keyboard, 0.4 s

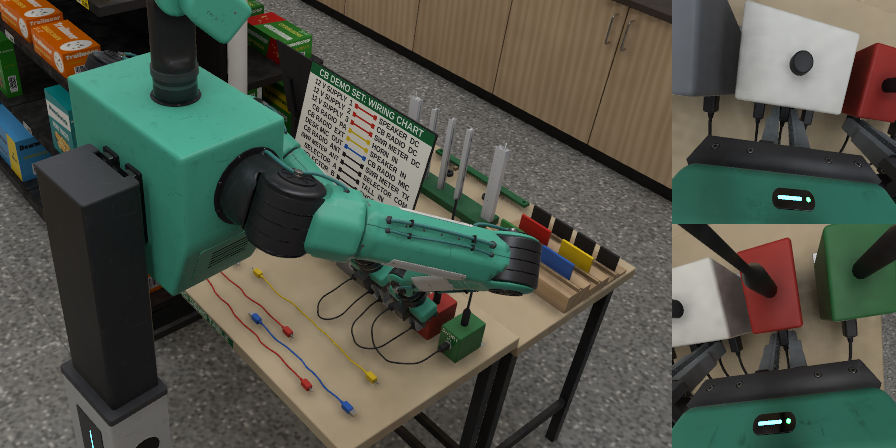R 275 1283 1326, 21 94 28, 64 9 -76, 14. L 200 1282 1416, 31 94 16, 64 -8 -76, 14. Base. Camera 1335, 4 60 80, 100 -7 0

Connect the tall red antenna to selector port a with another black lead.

R> z14 L> s1 z14
